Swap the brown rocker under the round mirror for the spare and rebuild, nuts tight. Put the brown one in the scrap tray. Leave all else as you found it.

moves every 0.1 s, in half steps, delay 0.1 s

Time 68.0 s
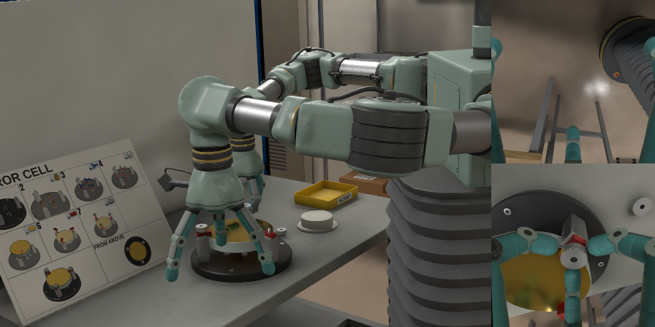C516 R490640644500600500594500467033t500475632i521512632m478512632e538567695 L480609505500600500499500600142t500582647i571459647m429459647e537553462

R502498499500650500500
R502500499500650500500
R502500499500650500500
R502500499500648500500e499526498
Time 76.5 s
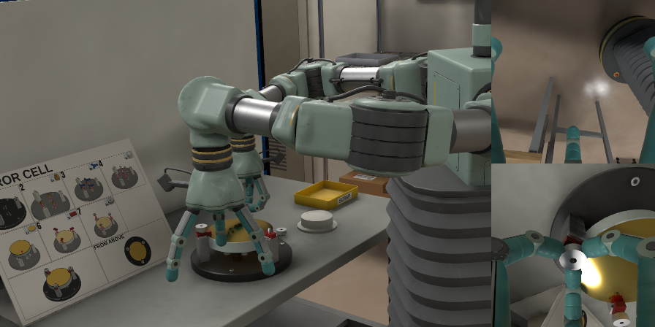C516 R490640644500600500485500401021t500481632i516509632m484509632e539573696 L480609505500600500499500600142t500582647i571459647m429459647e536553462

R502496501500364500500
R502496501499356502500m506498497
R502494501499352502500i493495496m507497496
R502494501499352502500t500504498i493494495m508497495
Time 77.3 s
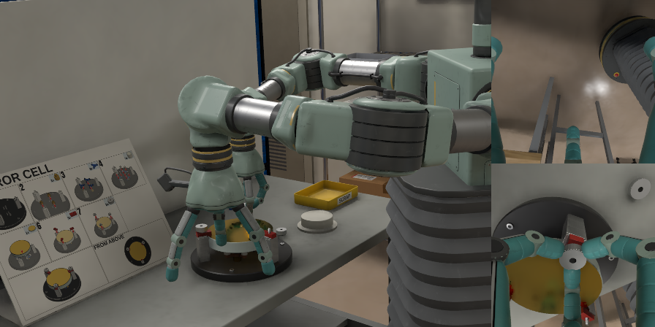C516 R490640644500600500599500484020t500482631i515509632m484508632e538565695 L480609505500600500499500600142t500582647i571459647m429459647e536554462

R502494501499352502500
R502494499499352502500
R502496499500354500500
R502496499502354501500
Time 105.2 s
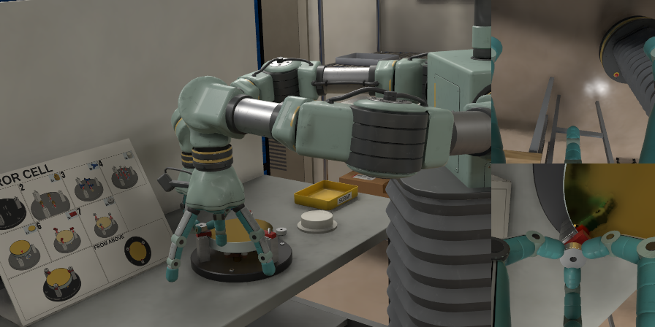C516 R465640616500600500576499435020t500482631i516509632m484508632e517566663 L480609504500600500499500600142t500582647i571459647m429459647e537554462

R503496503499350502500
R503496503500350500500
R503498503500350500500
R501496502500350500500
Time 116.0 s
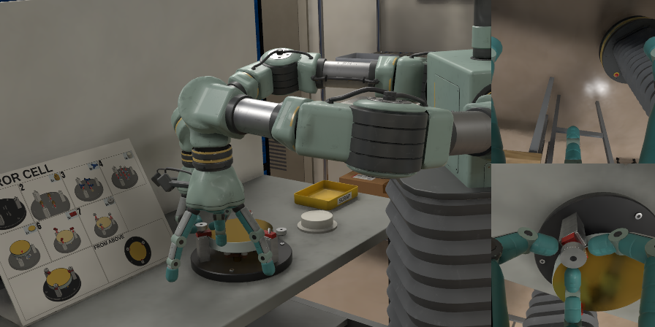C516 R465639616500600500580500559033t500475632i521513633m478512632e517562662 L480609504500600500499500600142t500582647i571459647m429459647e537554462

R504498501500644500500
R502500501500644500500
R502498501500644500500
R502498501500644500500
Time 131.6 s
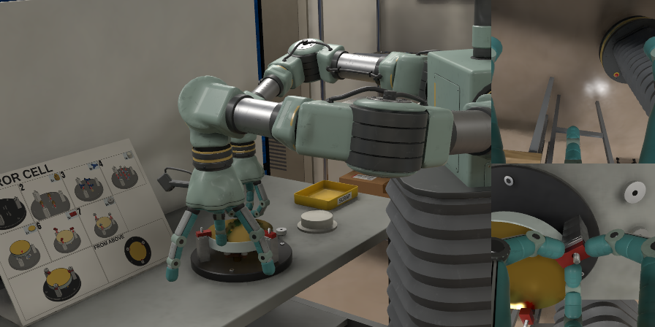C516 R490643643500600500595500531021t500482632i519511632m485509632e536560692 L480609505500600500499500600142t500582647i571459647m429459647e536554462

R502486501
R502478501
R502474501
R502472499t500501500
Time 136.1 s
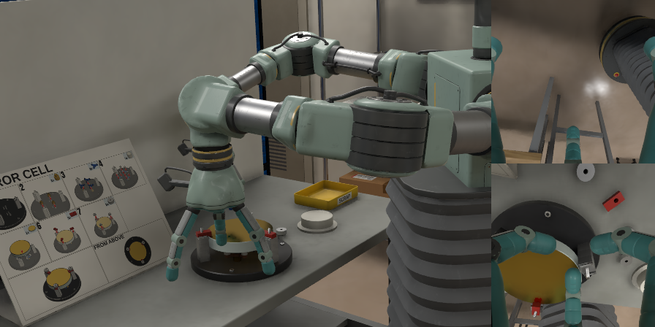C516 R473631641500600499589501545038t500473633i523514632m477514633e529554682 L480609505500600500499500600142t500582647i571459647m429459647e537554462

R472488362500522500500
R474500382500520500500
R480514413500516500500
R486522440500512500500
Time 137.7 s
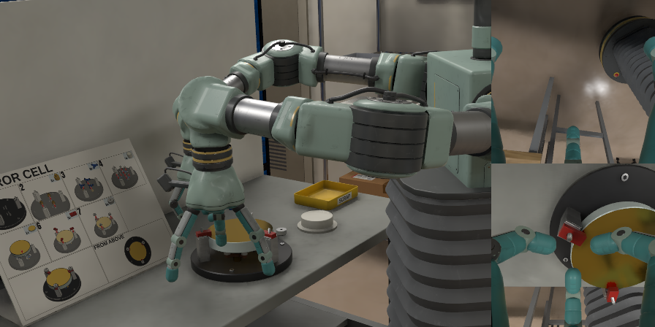C516 R466633617500600500595500531038t500473633i523514632m477514633e518557663 L480609504500600500499500600142t500582647i571459647m429459647e537554462

R501522502
R501536502
R504540501
R504538501
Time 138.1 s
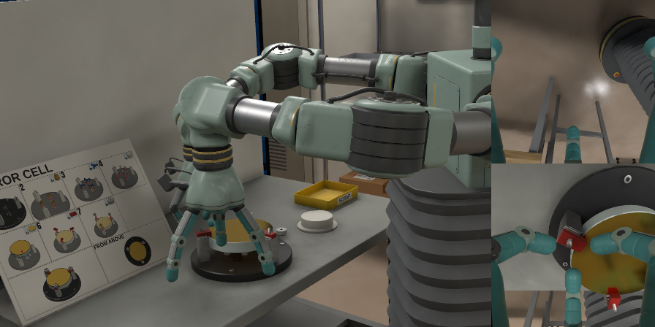C516 R466638617500600500595500531038t500473633i523514632m477514633e518560663 L480609504500600500499500600142t500582647i571459647m429459647e537554462

R504530501
R504518501
hold
hold
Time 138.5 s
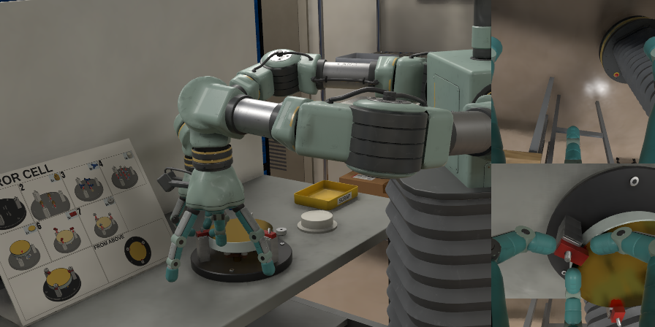C516 R466642617500600500595500531038t500473633i523514632m477514633e517563662 L480609504500600500499500600142t500582647i571459647m429459647e537554462

Rt500505500i497498500m504498500
R502498501t500506500i496498500m504497500
R502500501i496498500m504497500
Rt500503500i496498500m504497500
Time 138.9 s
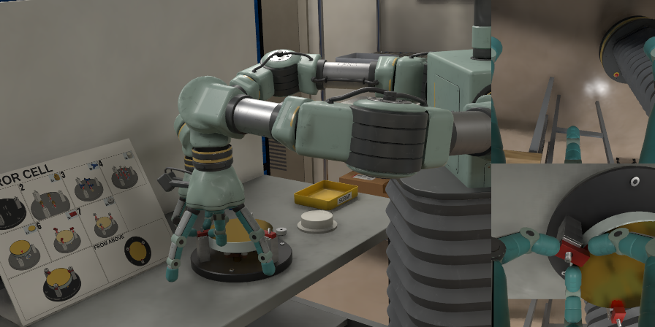C516 R466642617500600500595500531029t500478633i520512632m480511633e517563662 L480609504500600500499500600142t500582647i571459647m429459647e537554462

Rt500497500i496498500m505498500
Rt500497500i496498500m505498500
Ri496497500m505498500
Ri496497500m505497500
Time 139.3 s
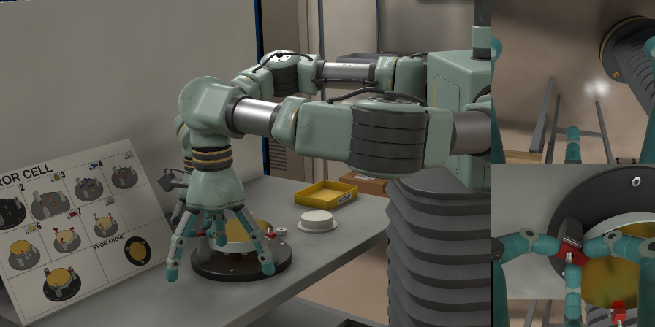C516 R466643617500600500595500531024t500476633i516510632m485509633e517563662 L480609504500600500499500600142t500582647i571459647m429459647e537554462

Ri496497500m500500499
Rt500502499i499500499m502499498
Rt500505498i497499497m505497496
Rt500503499i498499498m504498498
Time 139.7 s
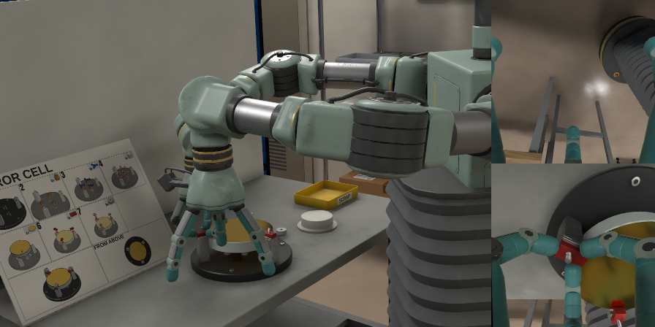C516 R466643617500600500595500531022t500477632i514508632m485509633e517563662 L480609504500600500499500600142t500582647i571459647m429459647e537554462

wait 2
R503494503m505497497
R503488503
R503482503i497499498
R502478501t500502499
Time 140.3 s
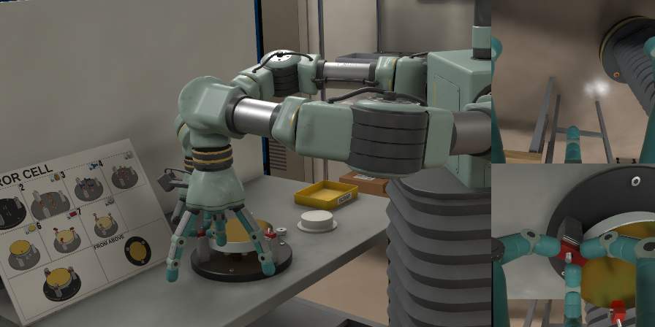C516 R466642617500600500595500531021t500478632i515508632m485508633e517562663 L480609504500600500499500600142t500582647i571459647m429459647e537554462

R504474501m504499498
R504470501
R503456505500504500500
R504438516500508500500
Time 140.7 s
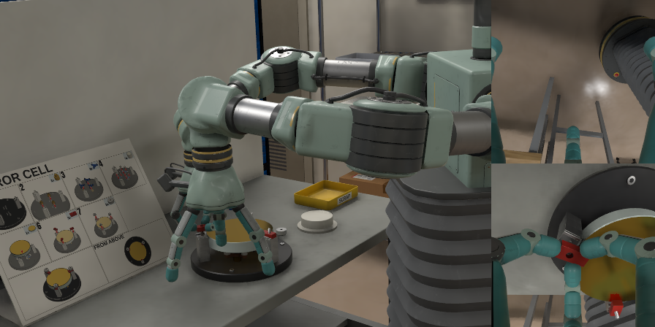C516 R466638617500600500595500531021t500478632i515508632m485508633e518559663 L480609504500600500499500600142t500582647i571459647m429459647e537554462

R504416543500512500500
R507402575500516500500m504499498
R506396606500520500500t500501500
R504402628498522499500
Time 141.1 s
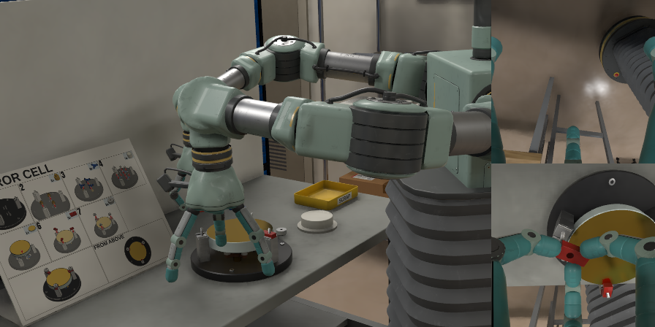C516 R466625624499600500597501525020t500478632i515508632m485508633e522551670 L480609504500600500499500600142t500582647i571459647m429459647e537554462

R501426646498524499500
R497456658501526498500i497500499
R499502658501528498500
R500544648501528498500
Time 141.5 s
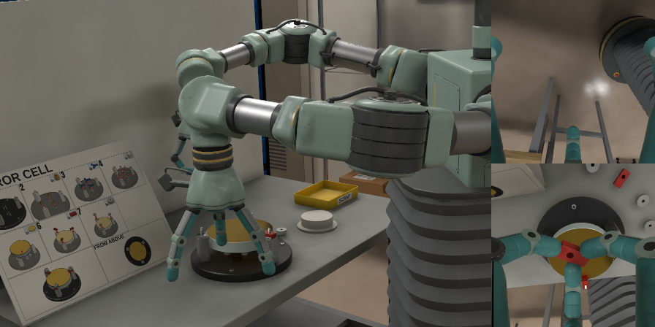C516 R466614647500600499599500511020t500478632i515508632m486508633e530547682 L480609505500600500499500600142t500582647i571459647m429459647e537554462

R502590621500528500500m504499498
R502622592502526501500
R501638569502526501500i496500498
R501640554502524501500
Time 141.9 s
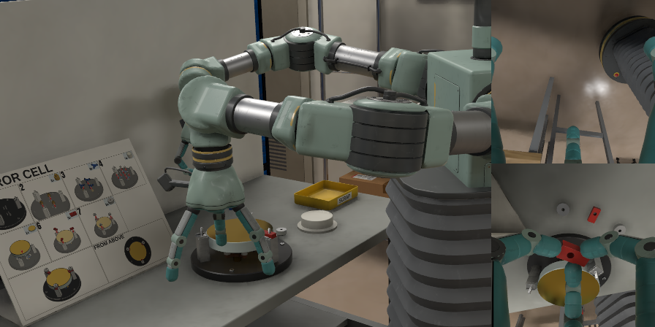C516 R466629667500600499600500495021t500478632i515508632m486509633e533558688 L480609505500600500499500600142t500582647i571459647m429459647e537554462

R501628546502522501500m505498498
R503610538501520502500i495499497m505498497
R504588528499518502500t500502499m506498497
R507566519499514502500t500501499i495499498m505499497
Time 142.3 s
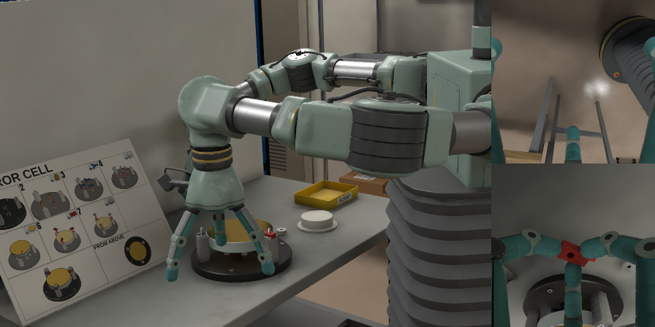C516 R466650675500600500599500483021t500478632i515508632m485508633e532570689 L480609505500600500499500600142t500582647i571459647m429459647e537554462

R507542510i496500498
hold
R504504499502502501500
hold
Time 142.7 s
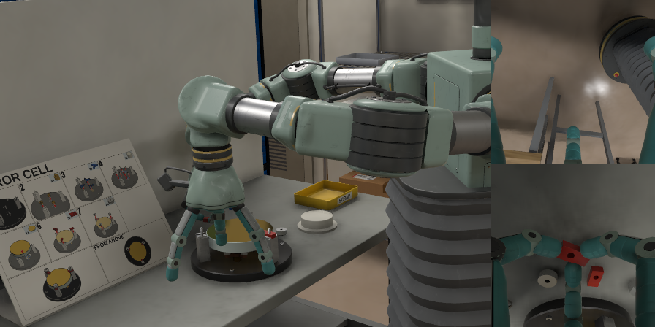C516 R466657677500600499598500478021t500479632i515508632m486509633e532573689 L480609505500600500499500600142t500582647i571459647m429459647e537554462

hold
R502496499
R502502499
R501514498
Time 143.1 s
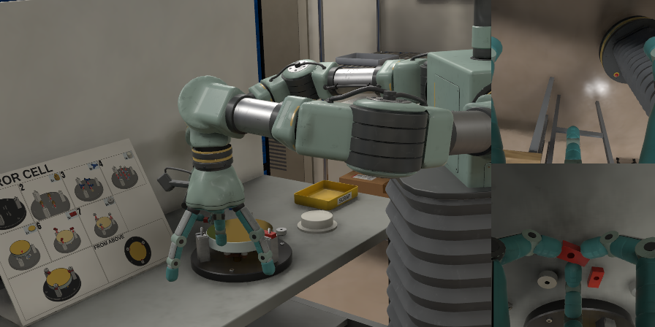C516 R466657676500600500597500478021t500479632i515508632m486509633e532573688 L480609505500600500499500600142t500582647i571459647m429459647e537554462

R501524498t500500501
R502526499
R502520499t501500500i498500499m502499499
R502510499i499500500m501500500
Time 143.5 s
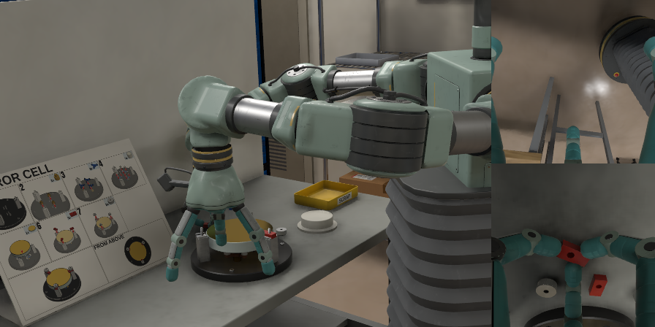C516 R466661676500600500598500478021t500478632i515508632m486509633e531576687 L480609505500600500499500600142t500582647i571459647m429459647e537554462

R502504499t500499499i501501500m499501500
R502500499t500497499i503502500m497502500
Rt500496500i504502500m496502500
Rt500495500i506504500m493504500
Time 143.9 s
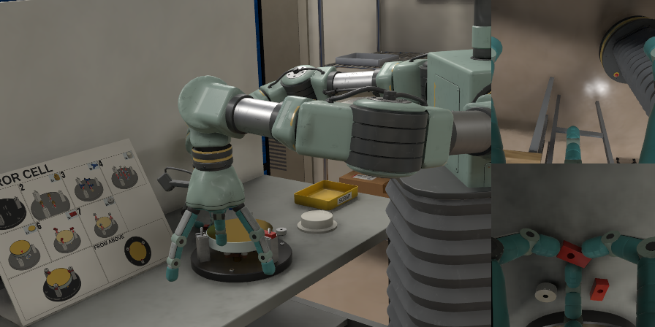C516 R466662676500600500598500478026t500476632i517510632m483510633e531576687 L480609505500600500499500600142t500582647i571459647m429459647e537554462

Rt500498501i505503500
hold
hold
Rt500501500
hold
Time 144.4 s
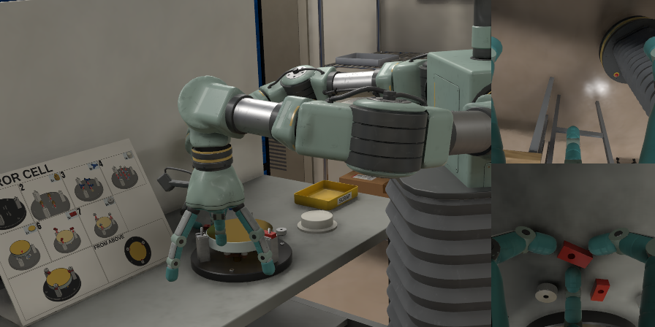C516 R466662676500600500597500478035t500474632i522513632m478513633e531576687 L480609505500600500499500600142t500582647i571459647m429459647e537554462

hold
hold
hold
hold
R503496497
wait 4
R504478499500496500500t500499500i501501500m499500499
R507456496500492500500
R516430480499488502500
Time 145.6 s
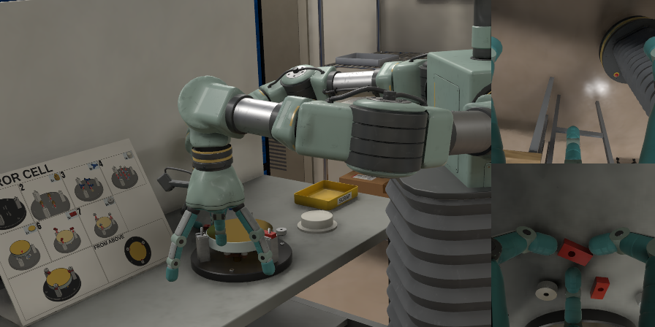C516 R466660676500600500598500479036t500474632i523513632m477513632e532575688 L480609505500600500499500600142t500582647i571459647m429459647e537554462

R527412458499484502500
R546400428500480500500e514430517
R559394407500478500500e515422513
R566392390501476498500e508428502
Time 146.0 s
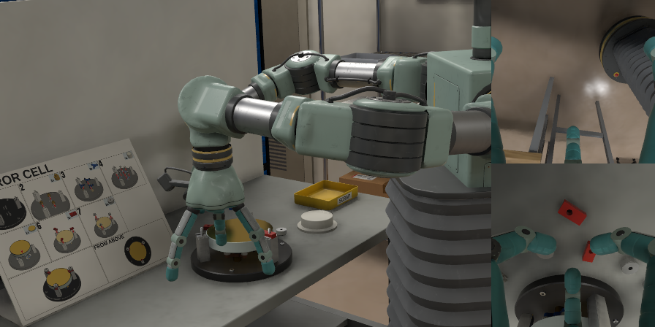C516 R471645667499600500599501489037t500473632i523514632m477513632e535564692 L480609505500600500499500600142t500582647i571459647m429459647e537554462

R566396384499474498500e500436492
R565424373499474498500e488452478
R567456365499472498500
R571480358501472498500
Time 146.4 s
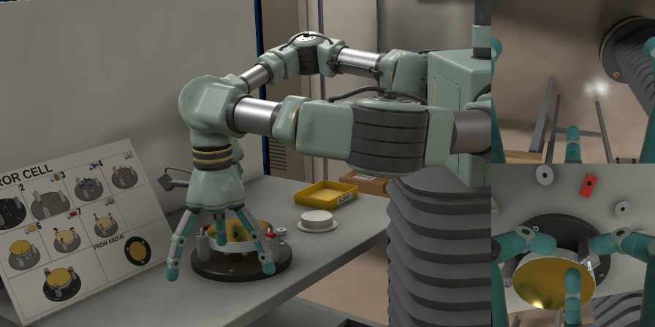C516 R482632647500600500600500504037t500473632i523514632m477513632e535555690 L480609505500600500499500600142t500582647i571459647m429459647e537553462

R573490359500472500500
R571492365500474500500
R569492372498476499500
R561494386498478499500
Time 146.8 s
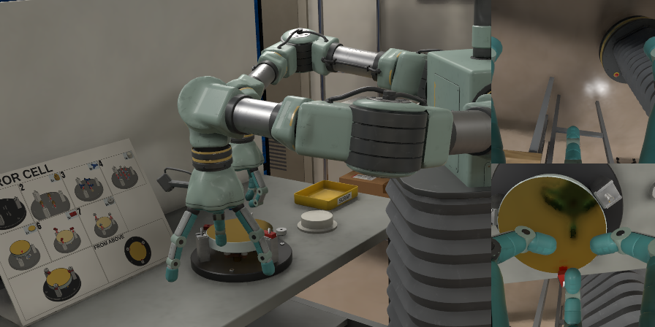C516 R492631624500600500598500519037t500473632i523514632m477513632e529553682 L480609504500600500499500600142t500582647i571459647m429459647e536554462

R552498401498480499500
R543510425500482500500
R534518448500486500500
R521516471
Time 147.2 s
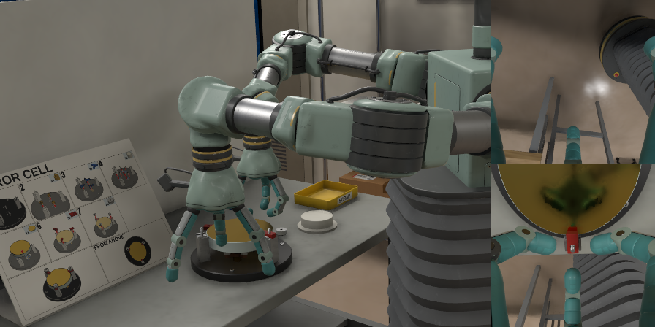C516 R500632610500600500596500529037t500473632i523514632m477513632e524553674 L480609504500600500499500600142t500582647i571459647m429459647e536553462

R512510489498496499500
R505502497498498499500
hold
hold
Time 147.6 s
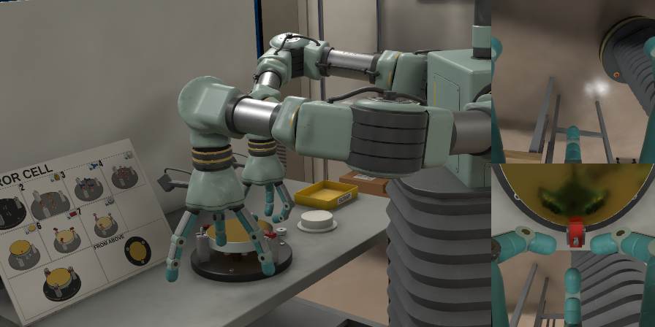C516 R501633609500600500595500531037t500473632i523514632m477513632e523554673 L480609504500600500499500600142t500582647i571459647m429459647e537553462

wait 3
R501498502
hold
hold
R503510505
R503522505
R504536507
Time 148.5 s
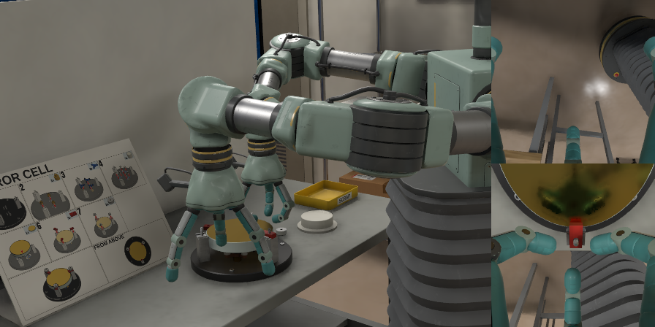C516 R501634609500600500595500531037t500473632i523514632m477513632e523555673 L480609504500600500499500600142t500582647i571459647m429459647e537553462

R506542508
R506540508
R505532506
R505520504
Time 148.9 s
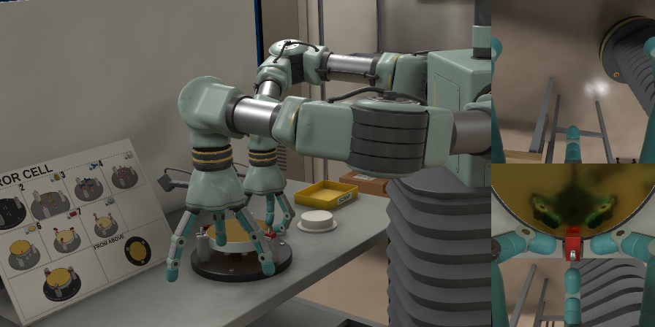C516 R501641610500600500595500531037t500473632i523514632m477513632e523560673 L480609504500600500499500600142t500582647i571459647m429459647e537554462

hold
hold
Rt500505500i497498500m503498500
R502498501i496497500m504498500
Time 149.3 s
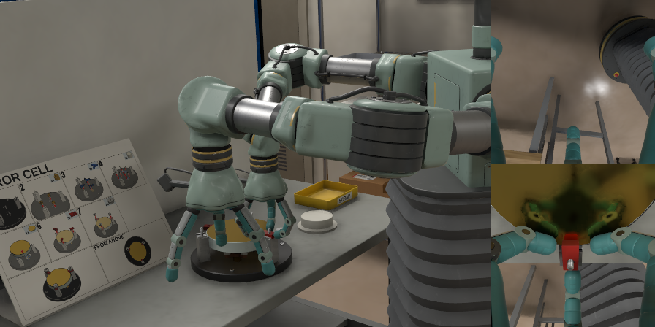C516 R501643610500600500595500531037t500473632i523514632m477513632e523560674 L480609504500600500499500600142t500582647i571459647m429459647e537553462

Rt500505500
Rt500503500i496498500m500501500
Rt500502500i496498500
Rt500503500i496498500
